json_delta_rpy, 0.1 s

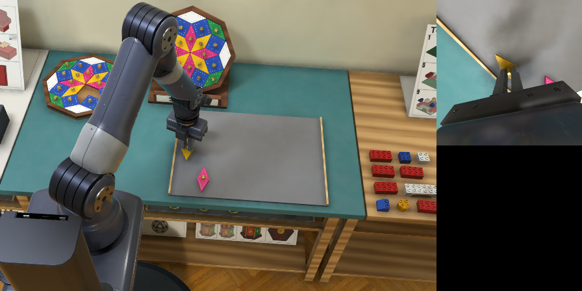R 417 -195 31, 0 0 -100, -36 -93 0, 11. Base. Camera -560 -291 1296, 61 0 -79, 5 -100 4

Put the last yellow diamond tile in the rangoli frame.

{"arm": {"position": {"x": 0.5, "y": 0.8, "z": 8.1}, "rotation": {"roll": 0.0, "pitch": 0.1, "yaw": 0.5}, "grip": 0.00}}
